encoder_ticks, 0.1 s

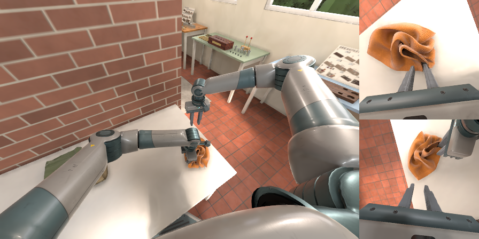R joints 90 44 -113 99 86 -67 -117, 602 -281 961, 0 0 -100, 11 99 0, 34. L joints 62 -8 -103 84 58 -79 0, 450 -183 834, 8 -1 -100, -99 15 -8, 30. Torso joints 857. Base. Head -18 48. Camera 132 -27 1580, 63 -21 -75, -31 -95 0
3068,2551,758,3178,3021,1289,712,34,2757,1960,876,3004,2710,1144,2045,30,857,0,0,2048,1843,2593

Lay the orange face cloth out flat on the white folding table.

3068,2551,758,3178,3021,1289,712,34,2742,1956,867,2982,2698,1161,2037,30,857,0,0,2048,1844,2593
